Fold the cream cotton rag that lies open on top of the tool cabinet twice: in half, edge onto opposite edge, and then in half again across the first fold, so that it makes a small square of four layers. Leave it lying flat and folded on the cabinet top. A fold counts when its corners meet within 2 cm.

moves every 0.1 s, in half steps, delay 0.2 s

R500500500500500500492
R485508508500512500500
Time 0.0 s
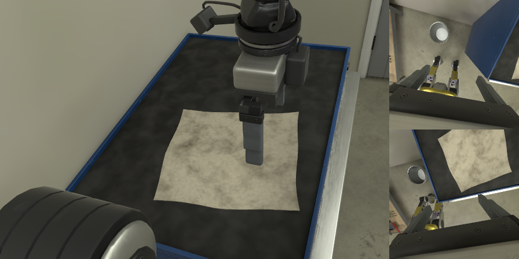C542 R514590345500600500538500593110e585547345 L482594270500600500537500593110e460551203

R459522518500532500479
R439534527500546500500
R429540532500554500482
R428542534500558500500
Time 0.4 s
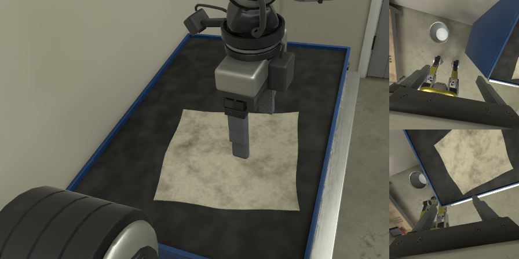C542 R505595349500600500559500581069e578543344 L482594270500600500537500593110e460551203

R426546535500560502481
R426550535500560502500
R428552534500560502483
R432554533500560502500e426524508
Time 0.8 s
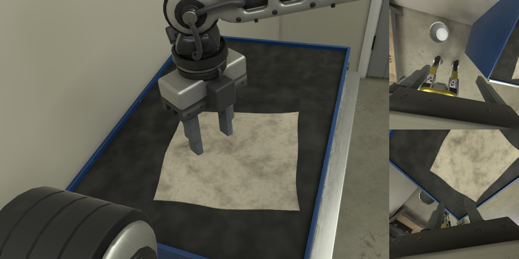C542 R491604355501600500585500552047e561539343 L482594270500600500537500593110e460551203

R436558532500560502500e431538513
R442564531500560502500e435544512
R445568528500560502500e436546509
R455570525500552500500e443542504
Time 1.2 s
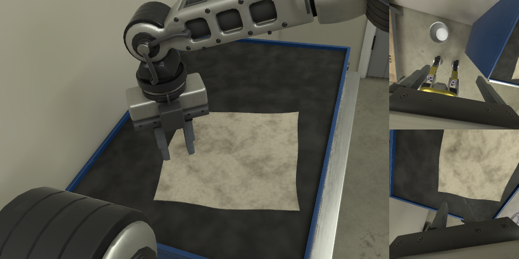C542 R476618362500600499600500505030e545546344 L482594271500600500537500593110e460551203

R464566521502538501500e451536502
R477552516502524501500e467528500
R488534509
R495518505
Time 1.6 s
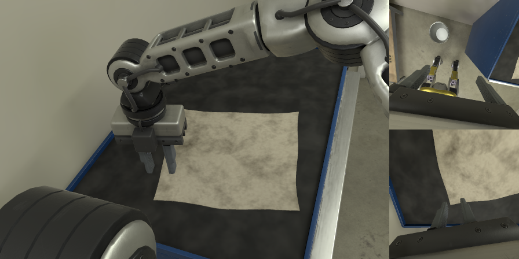C542 R469630366500600500598500481030e535554345 L482594271500600500537500593110e460551203

hold
hold
R500502500
R498518500
R496534501
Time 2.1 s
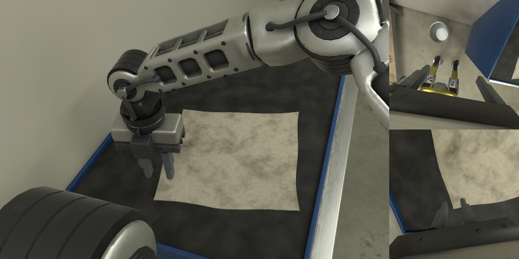C542 R469632367500600500598500481030e534555345 L482594270500600500537500593110e460551203

R496536501
R498530500
R500522500
R500516500
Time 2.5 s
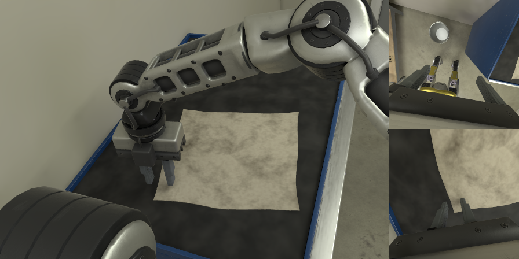C542 R468639367500600500598500481030e532558345 L482594271500600500537500593110e460551203

hold
R500510500498500500490
R504510501
R510510500500500500490
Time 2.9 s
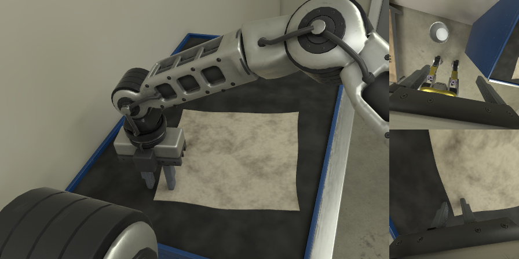C542 R468640367500600500598500481027e531559345 L482594270500600500537500593110e460551203

R514510499
R514510499500500500495
R516510498500502498495
R516510498
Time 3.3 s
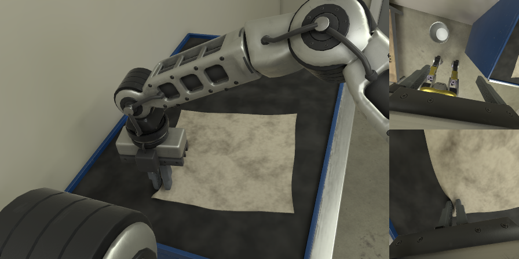C542 R469640367499600500598501481002e533558346 L482594270500600500537500593110e460551203

hold
hold
hold
hold
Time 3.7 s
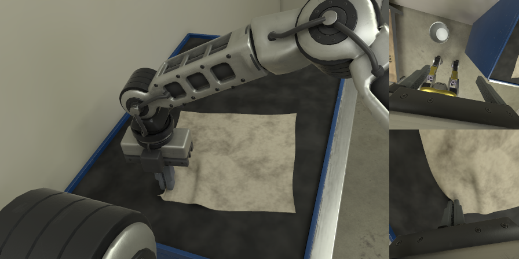C542 R471640366500600500598500480002e535557346 L482594270500600500537500593110e460551203

R512486499498500500500
R522462497499500504500
R533436492500500510500
R549426488499498515500
R558424486499498515500
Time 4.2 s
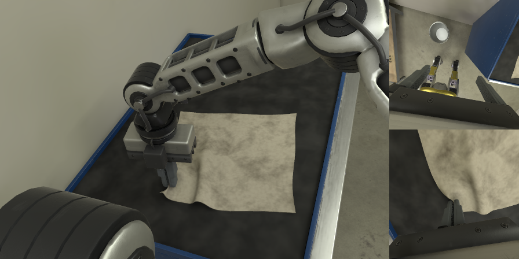C542 R474635366497600500598503480002e543553347 L482594271500600500537500593110e460551203

R565430486499500515500
R570440485499500515500
R576454481499500515500
R566476484498500511500
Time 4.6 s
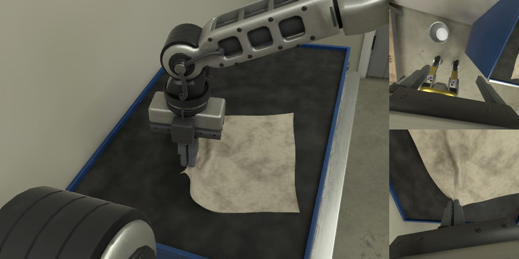C542 R489618363484599500597516481002e567549349 L482594270500600500537500593110e460551203

R552494487498500507500e575558511
R545504491499500504500e563568511
R543506491499500506500
R539510491499500506500e549554498
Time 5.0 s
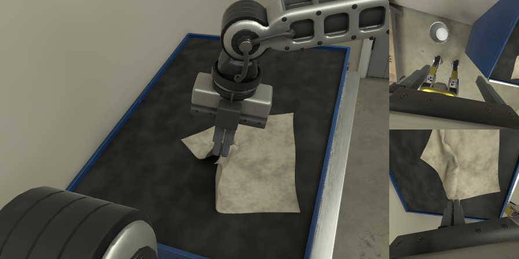C542 R501615360477597499596523481002e585560351 L482594271500600500537500593110e460551203

R533516490499498504500e540516488
R531520492501498504500e539474476
R533522492501500506500e537452466
R535524493499500506500e535454465
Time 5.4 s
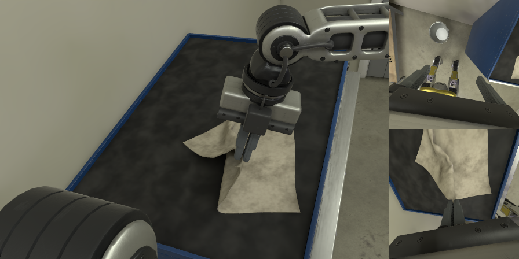C542 R508618358472596499594527482002e595565349 L482594271500600500537500593110e460551203

R543538491498500509500e541458459
R553556489499500513500
R552562487500500510500
R541558490
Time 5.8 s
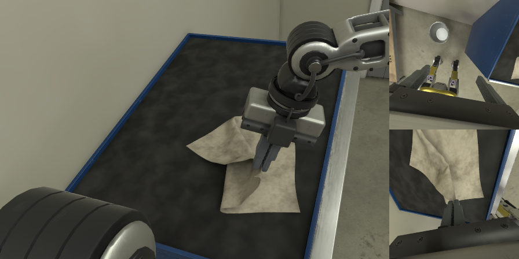C542 R516625357467594498593532482002e604556340 L482594271500600500537500593110e460551203

R525544494
R516530496
R510516498
R504506499
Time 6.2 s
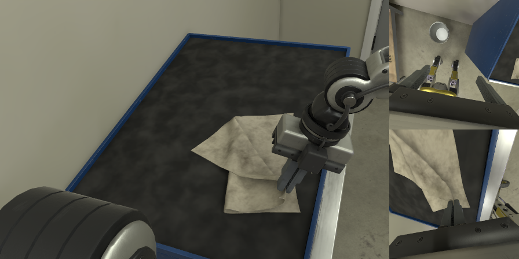C542 R524636355464593499592536482002e607554338 L482594271500600500537500593110e460551203

hold
hold
R500498500500500500511
R498496500500500500523
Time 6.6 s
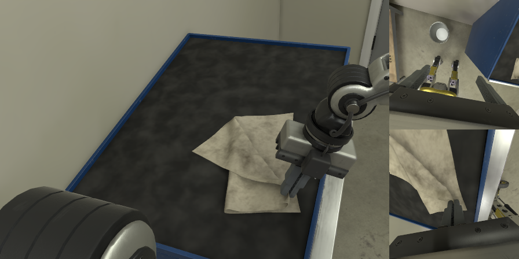C542 R524637355464593499592535482002e607554338 L482594270500600500537500593110e460551203

R498494500
R499490502
R490470511503488497500
R478452520508476492500
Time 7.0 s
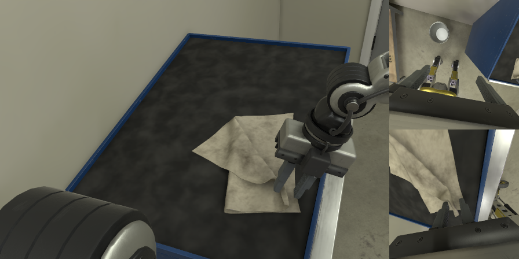C542 R524635355464593498592535483025e607554337 L482594270500600500537500593110e460551203

R461452534513460486500
R451462543517452484503
R452476540515456484500
R462488532511464487500
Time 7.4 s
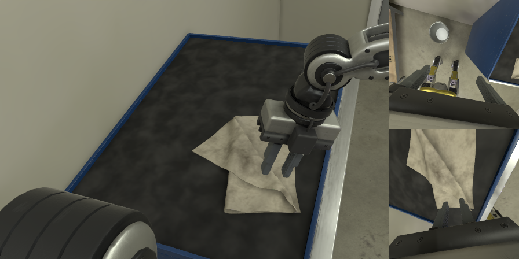C542 R515625362474597499595526514028e601561345 L482594271500600500537500593110e460551203

R468492528508468490500
R470492530508472490500
R474496529506474490500
R476500527504476491500
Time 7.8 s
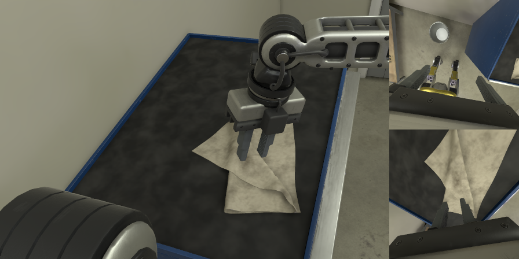C542 R509623368481598499592518535028e589581354 L482594270500600500537500593110e460551203

R471500524506476492500
R470498522506476492500
R464502529505468488500e427514505
R451506543506454484500e413494507
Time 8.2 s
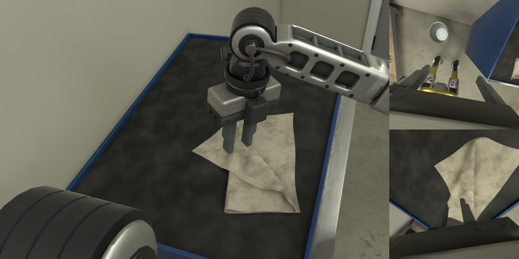C542 R503623373487599499585511552028e573600356 L482594270500600500537500593110e460551203

R444514549506450482500e410482503
R447520546504456485500e426474500
R461524536504470491500e448480498
R479524524503486497500e477494497
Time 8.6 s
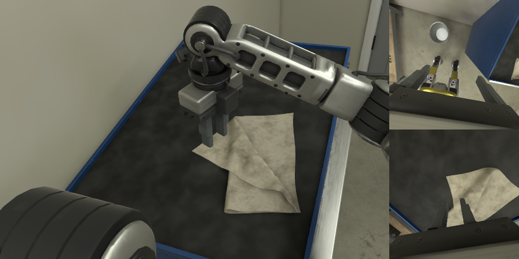C542 R491627383500600500562500579028e555597356 L482594270500600500537500593110e460551203

R492518510e496500499
R499510504e504498501
hold
hold
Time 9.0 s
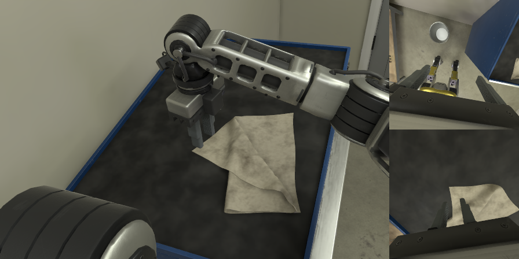C542 R490630385501600501559498581028e552596356 L482594271500600500537500593110e460551203

hold
R498520500500504500500
R496538501500508500500e506502501
R496546501500508500500
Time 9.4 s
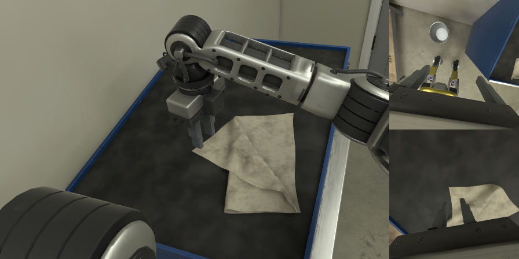C542 R489633385501600501560498580028e552596356 L482594270500600500537500593110e460551203

R499538502
R500530500
R500518500
R500508500
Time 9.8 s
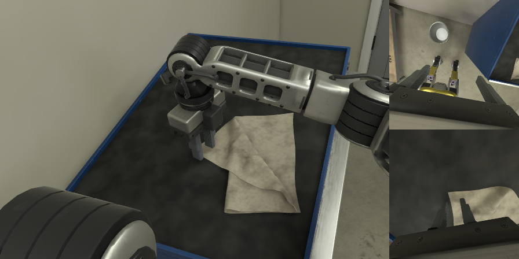C542 R489640385501600501563498578028e553597356 L482594271500600500537500593110e460551203

R500504500500500500491
R503504503
R506504507498500500490
R509506510
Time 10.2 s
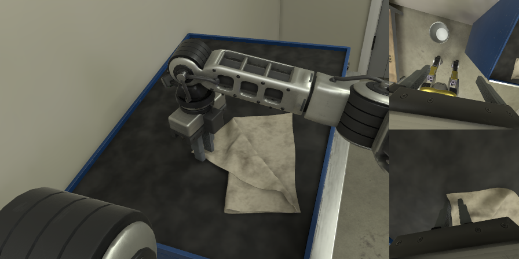C542 R489640386501600502563498578009e554598356 L482594270500600500537500593110e460551203

R509506510500500500495
R509504510
R509504510
R506502507
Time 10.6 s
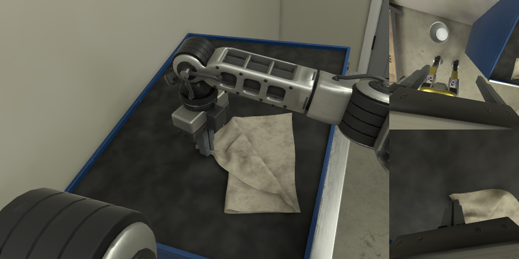C542 R491640388500600501563499578002e555597356 L482594270500600500537500593110e460551203

R503498503
R505490503
R507482502
R504486501
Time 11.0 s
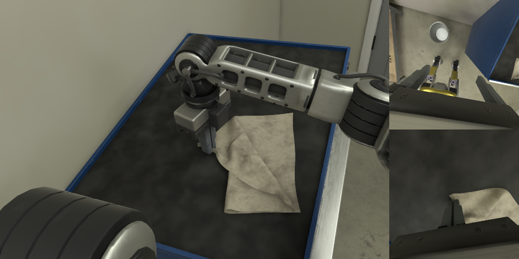C542 R492640389501600501563499578002e555597356 L482594271500600500537500593110e460551203

hold
hold
hold
R511480502500506502500
R524460504499514504500
